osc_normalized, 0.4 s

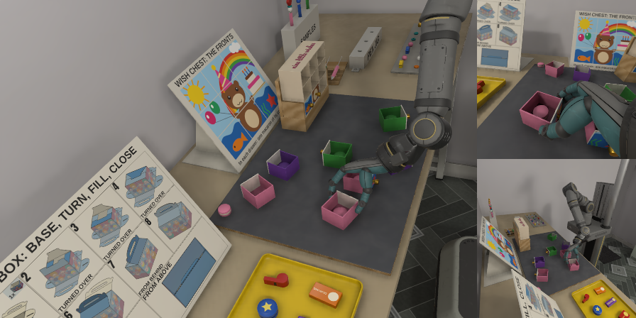R 459 324 34, 24 60 -77, 93 -37 0, 48, tips 13 8 104, 18 69 105, 4 69 105. Base. Camera 311 948 677, 41 -68 -61, -91 -38 -19

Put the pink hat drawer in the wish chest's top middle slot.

[0.002, -0.003, 0.253, -0.001, -0.001, -0.013, 0.18, 0.005, 0.008, 0.000, 0.000, -0.008, 0.000, 0.000, -0.007, 0.000, 0.000, 0.000, 0.000]
